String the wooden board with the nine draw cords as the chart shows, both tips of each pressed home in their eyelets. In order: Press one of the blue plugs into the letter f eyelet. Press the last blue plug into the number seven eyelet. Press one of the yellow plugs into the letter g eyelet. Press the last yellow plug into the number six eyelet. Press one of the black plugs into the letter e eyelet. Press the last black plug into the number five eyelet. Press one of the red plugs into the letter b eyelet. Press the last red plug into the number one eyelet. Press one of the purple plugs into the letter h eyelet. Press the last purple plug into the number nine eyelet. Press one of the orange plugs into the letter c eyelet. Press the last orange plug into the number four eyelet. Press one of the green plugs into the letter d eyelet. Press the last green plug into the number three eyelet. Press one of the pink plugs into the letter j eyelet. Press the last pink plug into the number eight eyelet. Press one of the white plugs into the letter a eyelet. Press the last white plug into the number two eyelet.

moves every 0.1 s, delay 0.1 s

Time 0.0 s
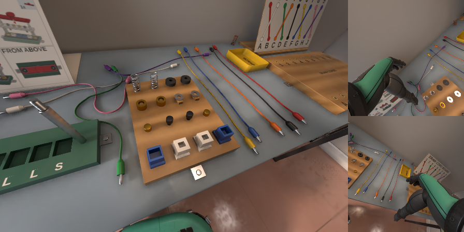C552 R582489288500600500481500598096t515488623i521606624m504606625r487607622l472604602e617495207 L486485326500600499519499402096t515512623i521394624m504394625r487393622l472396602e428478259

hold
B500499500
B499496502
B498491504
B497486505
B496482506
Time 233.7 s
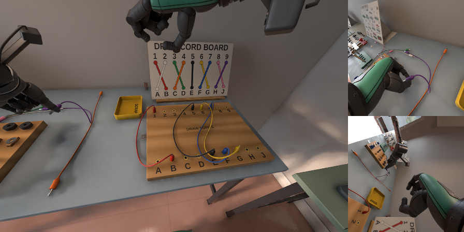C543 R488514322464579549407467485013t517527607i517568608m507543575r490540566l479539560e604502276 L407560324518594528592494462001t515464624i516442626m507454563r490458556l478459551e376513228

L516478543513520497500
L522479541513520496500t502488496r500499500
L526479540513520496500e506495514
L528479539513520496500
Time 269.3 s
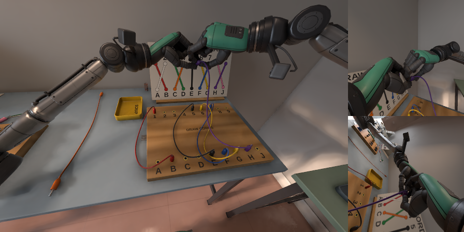C543 R515528344460575553411453499001t518534606i522556609m506543565r490541558l478541553e617528269 L515528344588547501466565432002t516467624i516444625m507455563r490457556l478459551e411555272

Lt500501500i500498500
Lt500501500i500498500
Lt500501500i500497500
Lt500504500i499493500m500500502r500501501l500501501
Lt500505500i499493500m500501505r500503503l501502503
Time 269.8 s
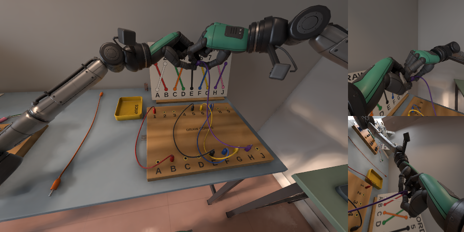C543 R515528344460575553411454499001t518534606i522556609m506544563r490542556l478542551e617528269 L515528345588547502466565432007t516470624i516441625m507455563r490457556l478459551e411555272

Lt500503500m500501503r500502506l501502505
Lt500499500m500502505
Lm500502504r500500503
Lm500501504r500500502l500500502
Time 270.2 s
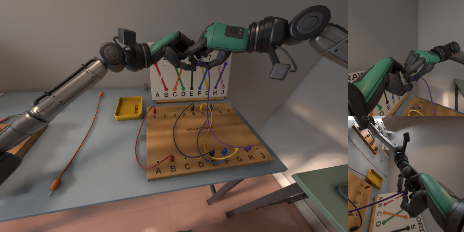C543 R515528344460575553411454499001t518534606i522556609m506544563r490542556l478542551e617528269 L515528345588547502466565432012t516473624i515435625m507457569r490460562l479461556e411555272

Lr500500502
L500500500m500500502r500500502l500500502
Rt503509496m500501499r499501500 L499502502m500499502r500500502
L497505507r500500502l501500502
L494508512r500500502
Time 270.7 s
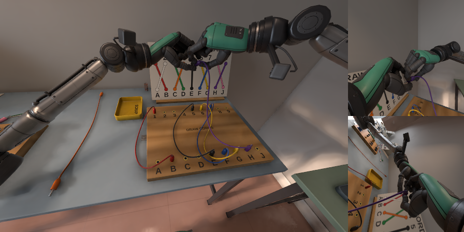C543 R515528344460575553411454499002t518534606i522556609m506545563r490542556l478542551e617528269 L515528345588547502466565432011t516472624i515435625m507458573r490460564l478461558e411555272

L490510516m499499501
L486508516
L485503512
L487499507
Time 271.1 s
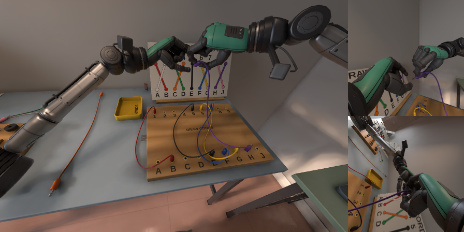C543 R515528344460575553411454499002t519534606i522556609m506545562r489543556l478542551e617528269 L511532351588547501466565432011t516472624i515435625m506457574r490460566l479461560e414558272

L493499502
L497499500
hold
hold
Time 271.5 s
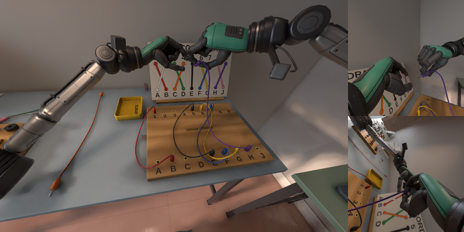C543 R515528344460575553411454499002t519534606i522556609m506545562r489543556l478542551e617528269 L507532353588547501466565432011t516472624i515435625m506457574r490460566l479461560e414558272

L495497500
R501500500499500500500 L489494500
R505503502497502500500 L485492499501501502500
R511508504493504499500 L486493498502501505500
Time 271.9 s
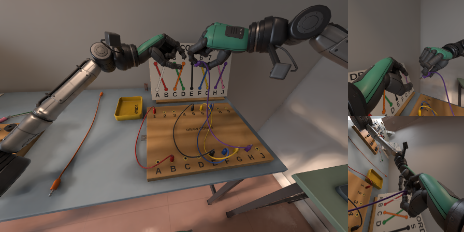C543 R516528344460575553411453500002t519534606i522556609m506545562r489543556l478542551e617528269 L504531353588547501466565432011t516472624i515435625m506457574r490460566l479461560e413558272

R521514507488506498500 L493497498503501509500
R529520511484508498500e503498496 L500503498504501513500
R535524514480510498500e503498495 L508507497504502516500
R538527515478511497500 L512509497505502517500
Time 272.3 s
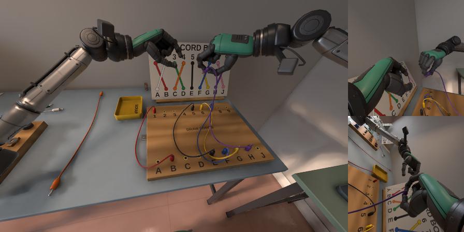C543 R526535348467585540411457518002t519534606i522556609m506545562r489543556l478542551e618527267 L501530352580560503455562436011t516472624i515435625m506457574r490460566l479461560e410552272

R540527515477511496500 L514508496506502518500
R540529515477511496500 L514511496505501518500
R539529515477511497500 L514511496505501518500e505478507
R539529516477511497500 L514511496505502518500e506478507
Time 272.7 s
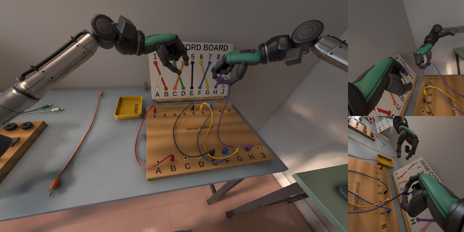C543 R544548353476596513415472545002t519534606i522556609m506545562r489543556l478542551e617528268 L507536351561579506438553442011t516472624i515435625m506457574r490460566l479461560e412545275

R538528516479511496500 L514511496506502518500e509480507
R536529515480510496500 L514511497506502517500e511482506
R531529513484508497500 L513510496505502516500
R524529511489505498500 L511509496504501515500
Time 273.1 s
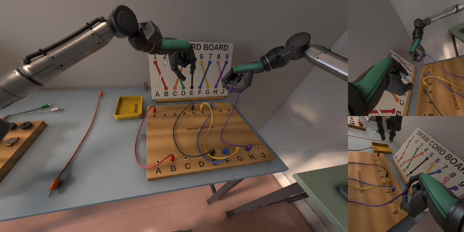C543 R560561359480597485422493563002t519534606i522556609m506545562r489543556l478542551e614529273 L512541349539591511424539448011t516472624i515435625m506457574r490460566l479461560e416536278

R516527510494503498500 L508507498503500511500
R509524508 L505504499502501507500
R505520506 L502501499
R503514504 L501500499501500501500
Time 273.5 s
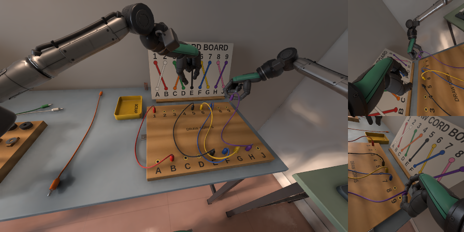C543 R566572363481596478425500566002t519534606i522556609m506545562r489543556l478542551e611531278 L514544349525596515418529451011t516472624i515435625m506457574r490460566l479461560e420531280

R502507502
hold
hold
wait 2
R499500499t503510495i500488492
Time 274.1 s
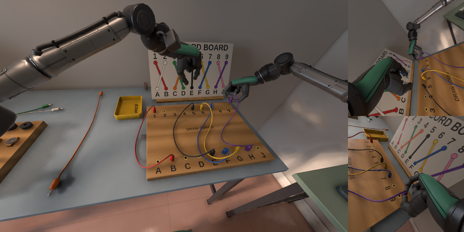C543 R567575364481596479425500566002t519534606i522556609m506545562r489543556l478542551e610532279 L514544349525596515418529451011t516472624i515435625m506457574r490460566l479461560e420531280

R497501498501500500500
R496502497502500500500i501489493
R496502496502500501500i502490494
R497502497 L500499499
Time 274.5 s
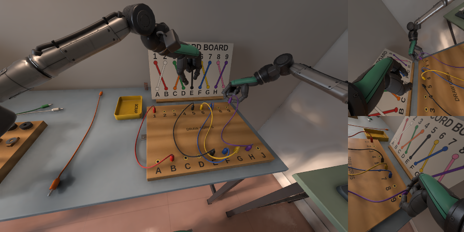C543 R566576363481596480425499566002t521533606i518556608m506545562r489543556l478542551e611532277 L514544349525596515418529451011t516472624i515435625m506457574r490460566l479461560e420531280

R498503498501500500500
R499503499
R500504500
R500504500t499511495e500497500
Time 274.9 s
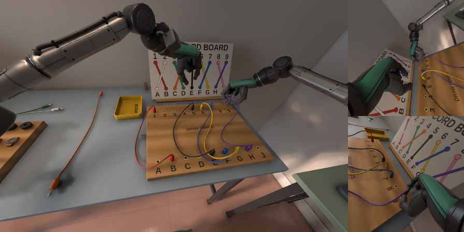C543 R565577363481596481425498566002t521533606i518556608m506545562r489543556l478542551e612533276 L514544349525596515418529451011t516472624i515435625m506457574r490460566l479461560e420531280

R500504500
R500503499
R500503499
hold
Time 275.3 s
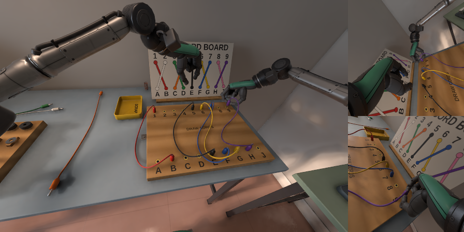C543 R565579363480596481425497566002t520534606i518556608m506545562r489543556l478542551e612532276 L514544349525596515418529451011t516472624i515435625m506457574r490460566l479461560e420530280

hold
hold
hold
R500502499t500512494i503487492m500500501
R500504499t501519489i504481487
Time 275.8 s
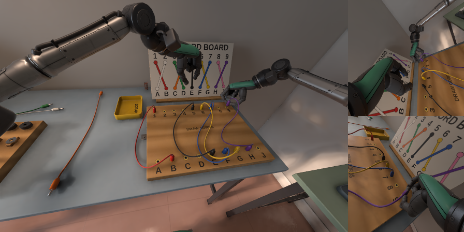C543 R565579363480596481425497566002t520534606i518556608m506545562r489543556l478542551e612532276 L514544349525596515418529451011t516472624i515435625m506457574r490460566l479461560e420531280

R501506500i504481486
R501509500t501521488i505480486
R500511499
R501510499m500500499
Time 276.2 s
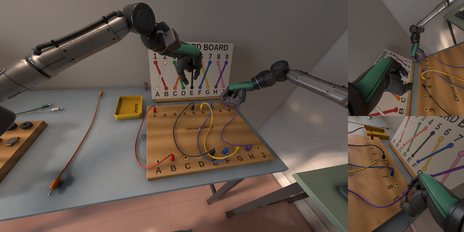C543 R565581363480596482425497566002t520534606i519556608m506545563r489543556l478542551e612533277 L514544349525596515418529451011t516472624i515435625m506457574r490460566l479461560e420531280

R501510500
R501510500
hold
hold
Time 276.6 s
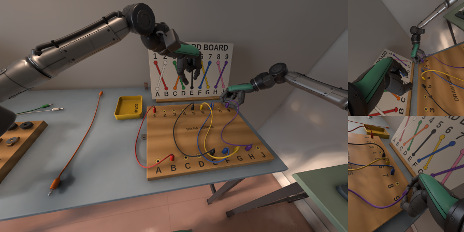C543 R565582363480596482425497566002t519534606i518556608m506545562r489543556l478542551e612533277 L514544349525596515418529451011t516472624i515435625m506457574r490460566l479461560e420531280

hold
R501505500t500511495i502489494
R501503500t500501500i500499500
R501502500t500499500i500501500
R501500500t500498500i500502500
Rt500497500i500502500
R500497500t500497500i500503500
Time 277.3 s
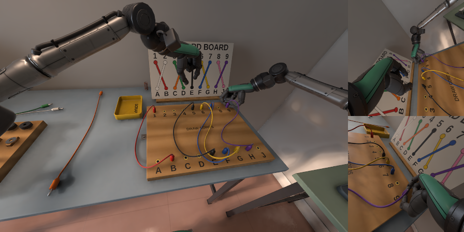C543 R565583363481596481425498566004t520533606i518558609m506545562r489543556l478542551e612533276 L514544349525596515418529451011t516472624i515435625m506457574r490460566l479461560e420530280

R502495502t499493501i499509499m500499504r500498503l500499503
R504492504t498495500m500498507r501497504
R506487508t498498500m500499508r500498506l501498506
R509480510m500500506l501499503
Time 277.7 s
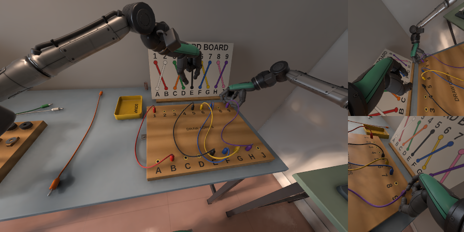C543 R566581364480596481425498566014t519526607i518566608m506544566r490541559l478541553e611533277 L514544349525596515418529451011t516472624i515435625m506457574r490460566l479461560e420530280

R510472508m500500505r500500502l500500503
R509465503r500500502l500500502
R507459496
R506456489r500500502
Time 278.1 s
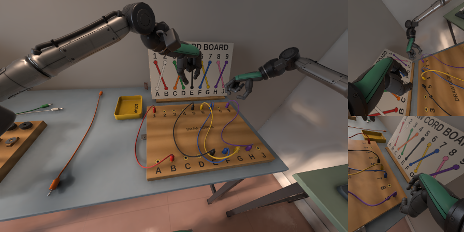C543 R570569367480596482425497566014t517527607i517567608m506543574r490540563l478540558e609530279 L514544349525596515418529451011t516472624i515435625m506457574r490460566l479461560e420530280

R505457485r500500502l501500501e506487492
R504461484e506487491
R502471487
R501482492l500499501
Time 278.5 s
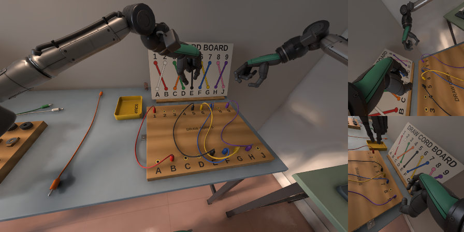C543 R572551362481596482425497566014t517527607i517567608m506543574r490540566l479540559e612526276 L514544349525596515418529451011t516472624i515435625m506457574r490460566l479461560e420531280

R500492497
R500498499
hold
hold
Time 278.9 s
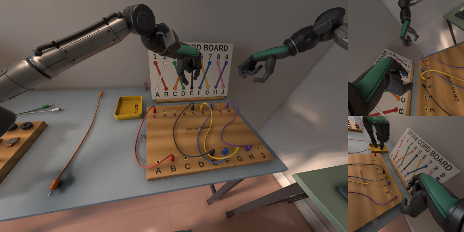C543 R573547359481596481425498566014t517527607i517567608m506543574r490540566l478539560e612525275 L514544349525596515418529451011t516472624i515435625m506457574r490460566l479461560e420531280

B499500501
B491500510
B476501527
R499497496 B462501543
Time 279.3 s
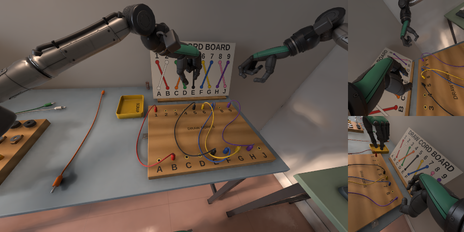C544 R573547359481596481425498566014t517527607i517567608m506543574r490540566l478539560e613524274 L514545349525596515418529450011t516472624i515435625m506457574r490460566l479461560e421530281

B456501551
B458500549
B468500537
B484500519
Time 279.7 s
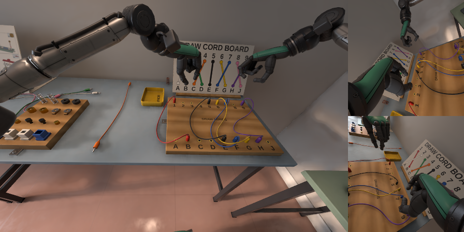C543 R573546360481597482425497566014t517527607i517567608m506543574r490540566l478539560e614525277 L514544349525595516418530451011t516472624i515435625m506457574r490460566l479461560e421531284

hold
hold
hold
hold
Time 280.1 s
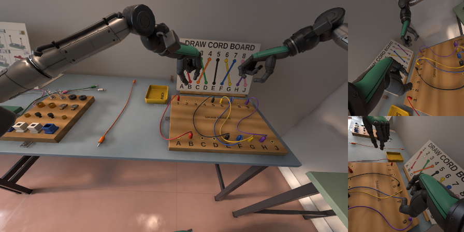C544 R573547359481596481425498566014t517527607i517567608m506543574r490540566l478539560e612524274 L514545349525596515418529450011t516472624i515435625m506457574r490460566l479461560e420531279

hold
hold
R500501501
hold
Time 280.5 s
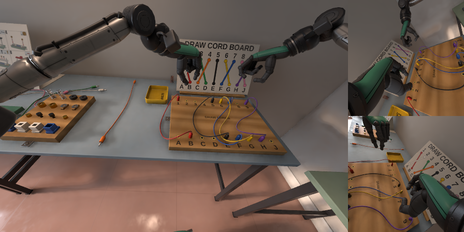C543 R573547359481596482425498566014t517527607i517567608m506543574r490540566l478539560e612525275 L514544349525596515418529451011t516472624i515435625m506457574r490460566l479461560e420531280

hold
R496496495503499500500 L497500497499497500500
R491493491505497500500 L492501495498492501500
R485487485509495500500 L486501492497486501500
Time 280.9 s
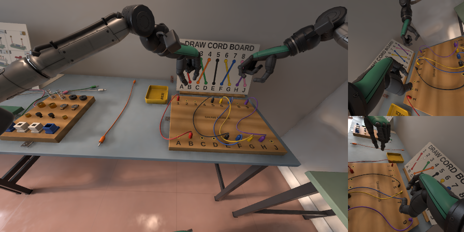C543 R571546358481597484424496565014t517527607i517567608m506543574r490540566l478539560e613525274 L513545348524596515420528447011t516472624i515435625m506457574r490460566l479461560e419531280

R479481479513493499500 L481502489496481502500
R474477473517491499500 L477503486495477502500
R471475470519489500500 L474503486494474502500
R470475469519489500500 L473504486493473502500
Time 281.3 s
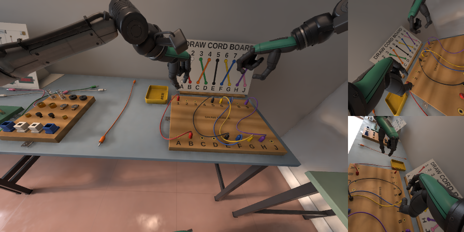C543 R562538349483599503417484553014t517527607i517567608m506543574r490540566l478539560e618526267 L504546343517597515439523424011t516472624i515435625m506457574r490460566l479461560e412527276

R470476469519489500500 L474503486493473503500e489485492
R470475469519489500500 L474504486493474503500e492485493
R470475469519489500500 L474504486494474503500e495488495
R469475469519489500500 L473504486493473503500e497489496
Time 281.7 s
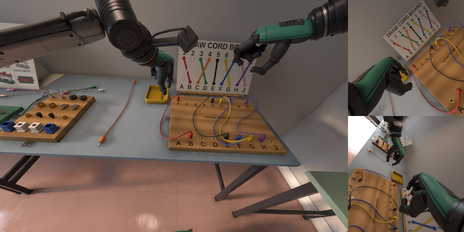C543 R549527337481594529410472532014t517527607i517567608m506543574r490540566l478539560e622527257 L492548337509599511473513405011t516472624i515435625m506457574r490460566l479461560e406522272

R470476470519489499500 L473504486493473503500
R474478473517490500500 L474504486493473503500
R477482477514491500500 L473506485494473503500
R483487484510494500500 L473507486495473502500
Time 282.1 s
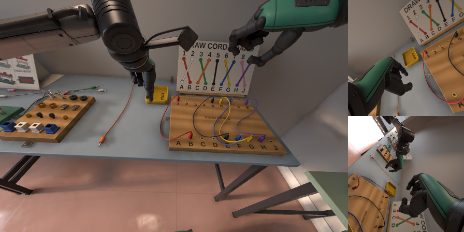C543 R536517325476583550406467510014t517527607i517567608m506543574r490540566l478539560e624527253 L480550331502600504513504401011t516472624i515435625m506457574r490460566l479461560e405518271

R489492489506496500500 L472508486496473501500e497495497
R495495495503498500500 L472511485497472501500e495492495
L472512484498472501500e496482492
L472512484498472500500e496475489
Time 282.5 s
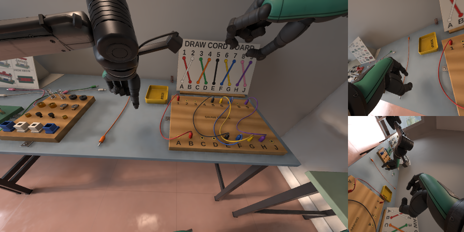C543 R532513321474579556405468502014t517527607i517567608m506543574r490540566l478539560e624527253 L468554324500600501552501415011t516472624i515435625m506457574r490460566l479461560e403516269

Re499500500 L472511484499472500500e498473488
L472511485499472500500e501472488
L471512485499472500500e501475488
L471512485499472500500e502476488
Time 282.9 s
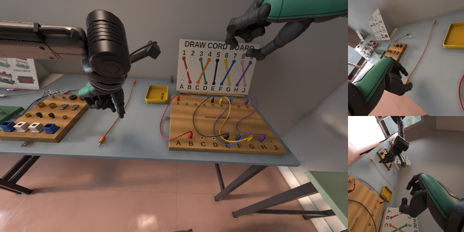C543 R532514321474579556406467502014t517527607i517567608m506543574r490540566l478539560e624527253 L455559318501600501583500444011t516472624i515435625m506457574r490460566l479461560e401505264

L472512485498472500500e504476488
L473512485499473500500e503482490
L475513486499475500500e498496495
L480514490499480500500
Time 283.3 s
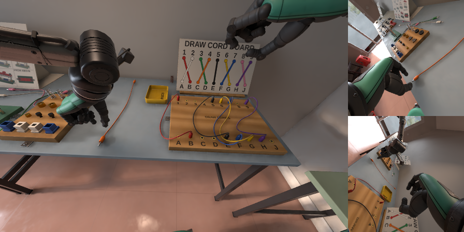C543 R532514321474579555406467503014t517527607i517567608m506543574r490540566l478539560e623527253 L443565311500600501598500481011t516472624i515435625m506457574r490460566l479461560e402496258

L486515493499486500500
L493513496499493501500
L498509498
R501500499 L500505499500499500500
